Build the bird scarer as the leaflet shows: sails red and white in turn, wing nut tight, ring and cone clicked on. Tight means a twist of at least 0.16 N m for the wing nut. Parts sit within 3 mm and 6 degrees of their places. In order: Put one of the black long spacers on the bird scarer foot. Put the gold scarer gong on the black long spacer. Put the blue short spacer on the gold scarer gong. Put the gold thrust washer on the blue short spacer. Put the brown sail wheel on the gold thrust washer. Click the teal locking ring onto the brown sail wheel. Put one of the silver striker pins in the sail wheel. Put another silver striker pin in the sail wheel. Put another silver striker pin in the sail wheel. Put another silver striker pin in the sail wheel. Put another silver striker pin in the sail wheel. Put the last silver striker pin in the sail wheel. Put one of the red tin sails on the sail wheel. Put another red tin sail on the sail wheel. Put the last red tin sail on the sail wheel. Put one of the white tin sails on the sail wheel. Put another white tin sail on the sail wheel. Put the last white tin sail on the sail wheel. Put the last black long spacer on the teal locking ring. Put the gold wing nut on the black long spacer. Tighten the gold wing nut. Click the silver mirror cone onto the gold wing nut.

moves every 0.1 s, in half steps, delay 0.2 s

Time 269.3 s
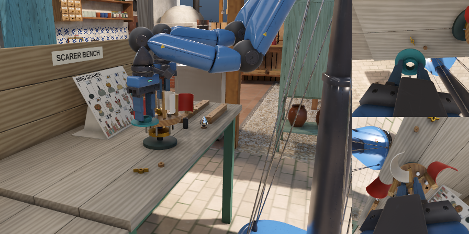C516 R485561545499600498406499467019e558503581 L474563486500600500560500580040e552518496

R503512501
R500494500
hold
hold
hold
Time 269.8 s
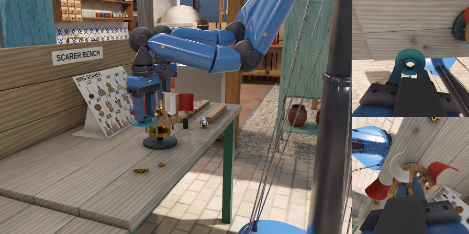C516 R485561545499600498406499467019e558503581 L474563486500600500560500580040e552518496

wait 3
R503500501
R502502499
hold
R500504500
R500506500
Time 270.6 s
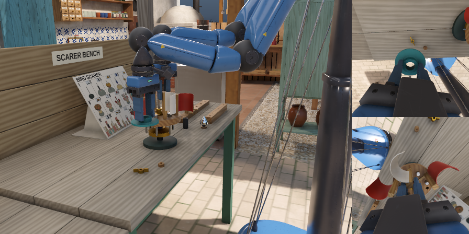C516 R485561545500600498406499467019e558503581 L474563486500600500560500580040e552518496

R500508500
R500508500
R500508500
R500506500
R500506500
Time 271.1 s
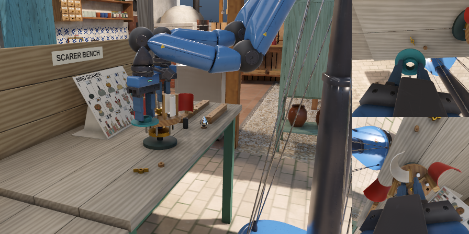C516 R485563545500600498406499467019e558503580 L474563486500600500560500580040e552518496

R500508500
R500508500
R500506500
hold
R502502499
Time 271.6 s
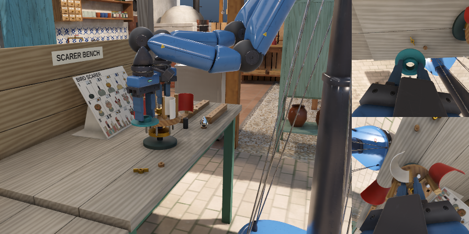C516 R485566545500600498406499467019e558503580 L474563486500600500560500580040e552518496

hold
hold
hold
R500500500500500500515
hold
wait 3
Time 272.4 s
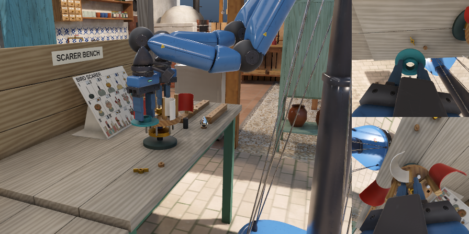C516 R485566545499600498406499467019e558503580 L474563486500600500560500580040e552518496

hold
R503492501
R500478500
R500462500
R502442503
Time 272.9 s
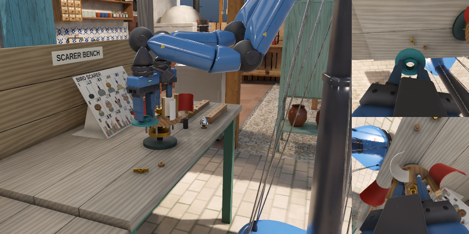C516 R485565545499600498406499467034e558503580 L474563486500600500560500580040e552518496

R505438511500504500500
R507452527501516497500
R507472541501526497500
R508490550502530499500
R509498555502534499500
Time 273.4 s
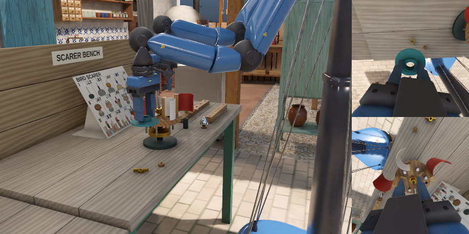C516 R486551549500600498403499475034e559505583 L474563486500600500560500580040e552518496

R510500556502536499500
R512500555502536499500
R514500556502536499500
R514500559502536499500
R514504563502534499500
